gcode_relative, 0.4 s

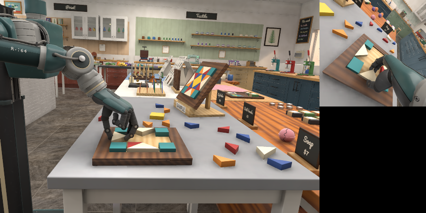R 409 -358 35, 0 0 -100, 100 4 0, 30, tips 15 25 124, 24 70 126, 6 70 126, -10 42 56, -22 42 51. Base. Camera 472 -978 261, 8 97 -22, 100 -7 5

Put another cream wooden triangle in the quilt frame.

G91 G1 X-0.6 Y0.7 Z0.1 A0.0 B0.0 C0.0 S31.3
M100 (thumb) -1.8 -10.9 2.2
M100 (index) 1.2 7.6 1.4
M100 (middle) -0.3 7.8 2.6
